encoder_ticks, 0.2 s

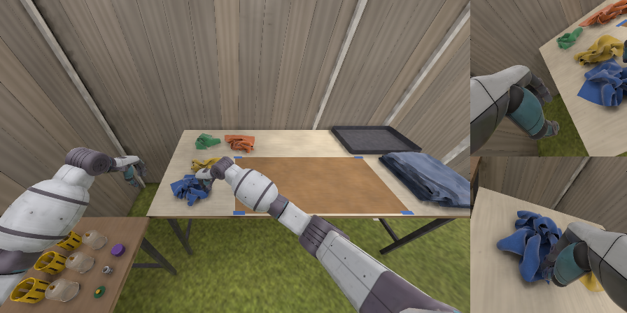R joints 46 12 -56 84 39 -58 -3, 660 167 827, 3 3 -100, 57 82 4, 0, tips 20 46 153, 31 60 154, 6 60 154. L joints 14 49 0 111 43 -74 16, 608 461 971, 0 0 -100, -100 0 0, 46, tips 21 -25 153, 30 -91 154, 6 -91 154. Torso joints 563. Base. Head 0 42. Camera 118 0 1551, 74 0 -67, 0 -100 0
2573,2185,1415,3004,2497,1387,2009,0,20,46,153,31,60,154,6,60,154,2209,2604,2052,3305,2533,1209,2229,46,21,-25,153,30,-91,154,6,-91,154,563,0,0,2048,2047,2525

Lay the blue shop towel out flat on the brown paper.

2576,2192,1419,3023,2501,1372,2015,0,24,73,143,28,43,147,7,52,150,2209,2604,2051,3305,2532,1209,2229,46,21,-24,153,30,-91,155,6,-92,154,563,0,0,2048,2047,2524
